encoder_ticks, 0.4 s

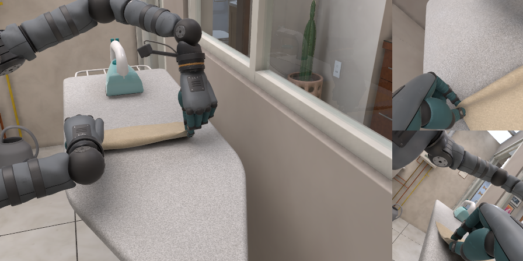R joints 67 6 -73 65 144 -80 -87, 321 143 910, -49 50 -72, -50 51 70, 0, tips 14 39 125, 17 53 126, 6 45 64, -10 43 57, -21 42 52. L joints -56 129 42 71 131 -62 -42, 497 322 912, -19 19 -96, -67 69 27, 0, tips 16 -44 124, 16 -58 125, 6 -45 63, -10 -43 56, -22 -42 51. Torso joints 640. Camera 902 -404 1304, -42 80 -43, 89 46 -1
2811,2121,1212,2784,3689,1136,1061,0,14,39,125,17,53,126,6,45,64,-10,43,57,-21,42,52,1416,3519,2522,2856,3542,1340,1572,0,16,-44,124,16,-58,125,6,-45,63,-10,-43,56,-22,-42,51,640

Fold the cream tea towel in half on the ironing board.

2808,2121,1214,2770,3688,1124,1053,0,16,51,122,18,43,122,6,45,63,-10,43,57,-21,41,51,1405,3529,2525,2850,3545,1348,1574,0,18,-60,117,19,-42,119,6,-45,63,-11,-43,56,-21,-41,52,640
